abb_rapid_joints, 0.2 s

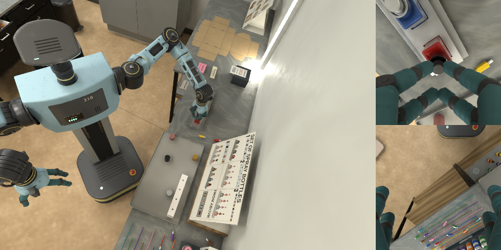R joints -19 131 45 121 132 -85 -38, 357 -203 399, 0 0 -100, 0 100 0, 112, tips 19 -66 131, 19 66 131, -19 66 131, -19 -66 131. L joints 82 123 -111 113 -97 64 -2, 207 550 101, 0 0 -100, 99 12 0, 9, tips 19 12 131, 19 -13 130, -19 -7 128, -19 7 128. Torso joints 724. Base. Camera 711 15 1198, -37 35 -86, 51 85 13
T_ROB_R: MoveAbsJ [-19.5,130.7,44.9,121.5,131.9,-84.7,-37.8], vmax, fine, tool0;
T_ROB_R: g_MoveTo 111.7;
T_ROB_R: Set_thumb [18.6,-65.8,131.2];
T_ROB_R: Set_index [18.6,65.7,131.2];
T_ROB_R: Set_middle [-18.6,65.7,131.2];
T_ROB_R: Set_ring [-18.6,-65.7,131.2];
T_ROB_L: MoveAbsJ [82.4,123.0,-110.5,113.2,-97.3,63.6,-1.9], vmax, fine, tool0;
T_ROB_L: g_MoveTo 8.6;
T_ROB_L: Set_thumb [18.6,12.1,131.0];
T_ROB_L: Set_index [18.6,-12.7,130.2];
T_ROB_L: Set_middle [-18.6,-6.5,128.5];
T_ROB_L: Set_ring [-18.6,7.0,128.4];
Set_torso [724.3];
Set_base [0.0,0.0,0.0];

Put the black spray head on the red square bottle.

T_ROB_R: MoveAbsJ [-19.5,130.9,44.9,121.3,132.0,-84.7,-37.8], vmax, fine, tool0;
T_ROB_L: MoveAbsJ [82.3,122.2,-111.8,112.4,-97.4,62.2,-1.9], vmax, fine, tool0;
T_ROB_L: g_MoveTo 0.0;
T_ROB_L: Set_thumb [18.6,2.6,127.0];
T_ROB_L: Set_index [16.6,2.3,123.6];
T_ROB_L: Set_middle [-18.6,1.5,125.0];
T_ROB_L: Set_ring [-18.6,-1.1,124.9];
